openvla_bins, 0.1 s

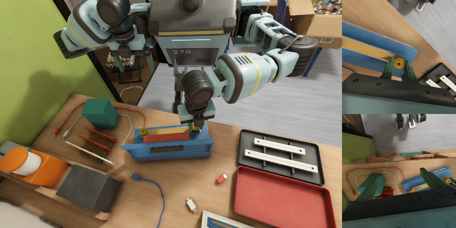R -132 -175 607, 11 55 82, 98 6 -17, 110. L 92 46 591, 12 55 83, 98 -19 -1, 27. Camera 624, -11 -55 -82

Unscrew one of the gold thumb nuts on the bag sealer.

128 128 128 128 128 128 255 128 128 128 124 106 95 40
